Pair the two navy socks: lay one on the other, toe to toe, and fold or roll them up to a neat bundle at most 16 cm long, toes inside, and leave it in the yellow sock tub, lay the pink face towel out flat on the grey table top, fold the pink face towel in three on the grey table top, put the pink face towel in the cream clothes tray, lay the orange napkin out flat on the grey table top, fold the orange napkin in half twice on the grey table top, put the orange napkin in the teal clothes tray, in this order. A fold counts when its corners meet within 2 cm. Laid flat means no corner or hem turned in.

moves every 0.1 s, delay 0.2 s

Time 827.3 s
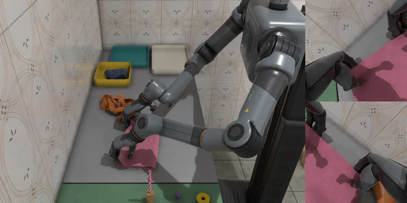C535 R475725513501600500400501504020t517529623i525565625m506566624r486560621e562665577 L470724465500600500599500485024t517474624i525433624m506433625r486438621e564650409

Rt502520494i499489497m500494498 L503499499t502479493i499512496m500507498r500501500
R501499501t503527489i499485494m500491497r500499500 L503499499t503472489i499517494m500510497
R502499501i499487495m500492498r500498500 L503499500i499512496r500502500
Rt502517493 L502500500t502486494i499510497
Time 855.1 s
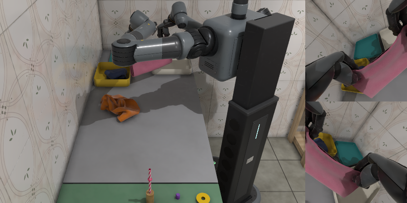C535 R513679645503600497439504579001t515541622i524558624m506558625r487551621e602679646 L473679617502600496550496414001t519460623i525441625m506444625r487450621e472630507

hold
hold
hold
hold
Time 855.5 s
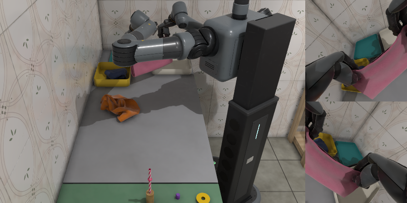C535 R514679645503600497439504579001t515541622i524558624m506558625r487551621e602679646 L473679617502600496550496414001t519460623i525441625m506444625r487450621e472630507

hold
hold
hold
hold
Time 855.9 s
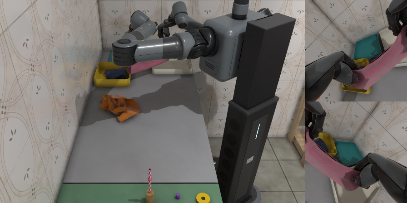C535 R514679645503600498439504579001t515541622i524558624m506558625r487551621e602679646 L474679617502600496550496414001t519460623i525441625m506444625r487450621e472630507

hold
hold
hold
hold
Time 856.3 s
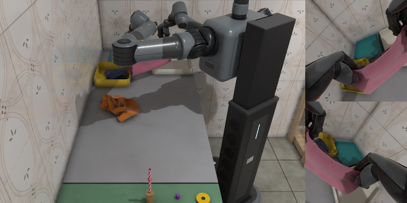C535 R514679645503600497439504579001t515541622i524558624m506558625r487551621e602679646 L474679617502600496550496414001t519460623i525441625m506444625r487450621e472630507

hold
hold
hold
hold
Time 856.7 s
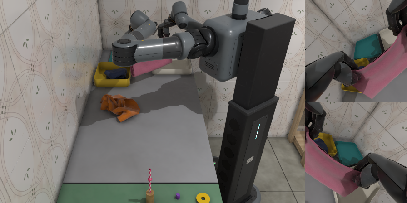C535 R514679645503600497439504579001t515541622i524558624m506558625r487551621e602679646 L474679617502600496550496414001t519460623i525441625m506444625r487450621e472630507

hold
hold
hold
hold
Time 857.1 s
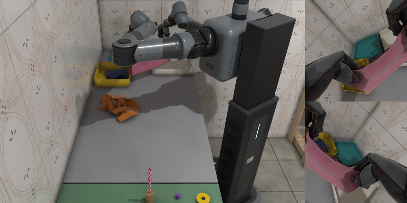C535 R514679645503600497439504579001t515541622i524558624m506558625r487551621e602679646 L474679617502600496550496414001t519460623i525441625m506444625r487450621e472630507

hold
hold
hold
hold
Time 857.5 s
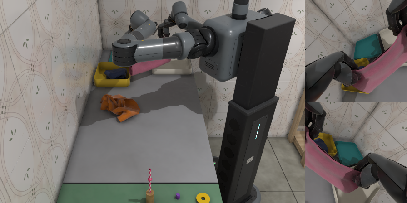C535 R514679645503600497439504579001t515541622i524558624m506558625r487551621e602679646 L474679617502600496550496414001t519460623i525441625m506444625r487450621e472630507

hold
hold
hold
hold
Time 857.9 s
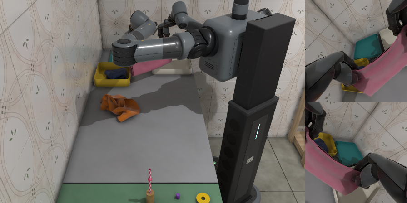C535 R514679645503600497439504579001t515541622i524558624m506558625r487551621e602679646 L474679617502600496550496414001t519460623i525441625m506444625r487450621e472630507

hold
hold
hold
hold
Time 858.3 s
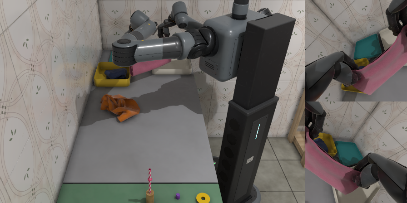C535 R514679645503600497439504579001t515541622i524558624m506558625r487551621e602679646 L474679617502600496550496414001t519460623i525441625m506444625r487450621e472630507

hold
hold
hold
hold
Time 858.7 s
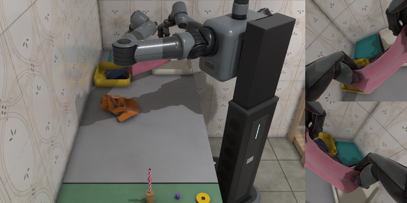C535 R514679645503600497439504579001t515541622i524558624m506558625r487551621e602679646 L474679617502600496550496414001t519460623i525441625m506444625r487450621e472630507

hold
hold
hold
hold
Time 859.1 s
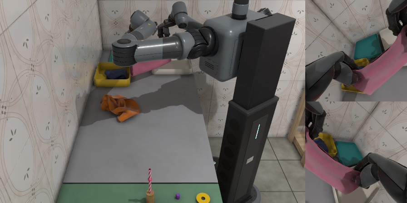C535 R514679645503600497439504579001t515541622i524558624m506558625r487551621e602679646 L474679617502600496550496414001t519460623i525441625m506444625r487450621e472630507

R502500503500499500500 L502500501500499500500
R503499506500498500500 L505500503500498500500
R505499510500497500500 L508500504500496500500
R507500513501496500500 L511500505500495500500
R508501516501495500500 L514500507501494501500
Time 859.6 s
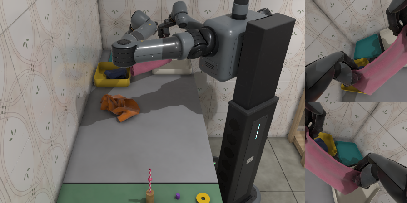C535 R514679646503600498437504578001t515541622i524558624m506558625r487551621e604679647 L475679618502600497552496415001t519460623i525441625m506444625r487450621e471633509

R508500518501494500500 L517500509501493501500
R509499520501493500500 L519500509501492500500
R509500521501492499500 L520500509500491500500
R510500522501492500500 L521499510500491501500
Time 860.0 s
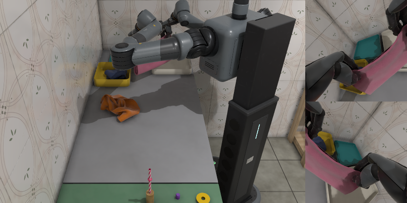C535 R518679654503600499431503573001t515541622i524558624m506558625r487551621e610679650 L481679621502600498560497420001t519460623i525442625m506443625r487450621e469640516

R510500522501492500500 L521499511501491501500
R510500521501492500500 L521500511501491501500
R509500520501492500500 L520501510500491500500
R509501520501492500500 L520500510500491500500
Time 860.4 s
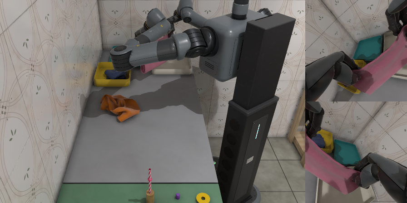C535 R522679664504600502422502563001t516541622i524558625m506558625r487551621e617678653 L491679626501600499572499431001t518460623i525442625m506443625r487450621e468648528

R509501520501492500500 L521500510500491501500
R509501520502492500500 L521501511500491501500
R509502519502492501500 L521501512501492501500
R508502519501492501500 L521501511501492501500e507505532
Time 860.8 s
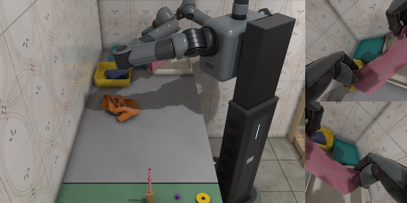C535 R525680672504600503416501554001t516541622i524558625m506558625r487551621e623677655 L499679630500600499580500440001t518460623i524442625m506443625r487450621e469653543

R507502519501492500500 L521501511500491501500m500511495e507498533
R507502519501492500500 L521502511500491500500e507492533
R508502519501493501500 L522502512500491500500e506483532
R508502519501492501500 L522503513500491500500e506475533
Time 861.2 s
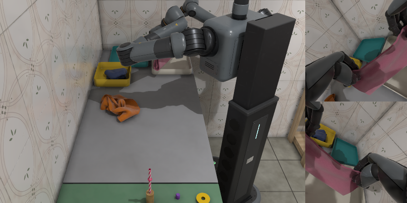C535 R528680680503600506410500543001t516541622i524558625m506558625r487551621e628676656 L508679635499600500587501451001t517460623i524442625m506443625r487450621e472653557

R508502519502492500500 L523503514501491501500e508471533
R507503518502492500500 L522504514501491501500e511472532
R507503518501492501500 L521503514500491500500e514474531
R508504517501492501500 L522503514500491500500e517477531
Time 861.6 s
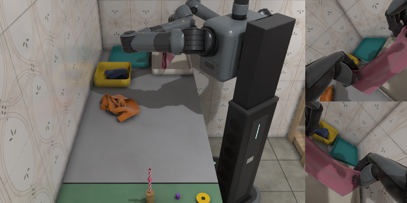C535 R531682688501600508405499532001t517541622i524558625m506557625r487551621e632674657 L517681641498600501593503463001t517460623i524442625m506443625r487450621e476642572

R508504516501492501500 L523503514500491501500r500501500e519480529
R508504516501492501500 L523504513500492501500e521484528
R507504516501492501500e505497504 L522504513501492500500e522486525
R506504515501493500500 L521505513500492500500e523491524
